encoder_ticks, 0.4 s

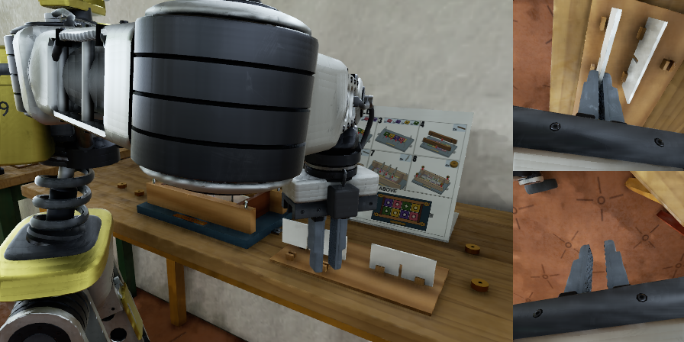R joints 90 69 -97 126 86 -84 -35, 348 -264 972, 0 -1 -100, 100 3 0, 16. L joints 89 -2 -105 77 -88 75 30, 418 -78 921, 1 0 -100, 76 65 0, 3. Torso joints 461. Base. Camera 142 -687 1233, 24 93 -29, 97 -26 0
3074,2831,940,3479,3022,1089,1655,16,3059,2024,853,2929,1045,2903,2394,3,461,0,0,2048

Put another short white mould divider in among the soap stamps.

3074,2831,940,3479,3022,1089,1655,16,3071,2029,861,2940,1054,2914,2396,0,461,0,0,2048
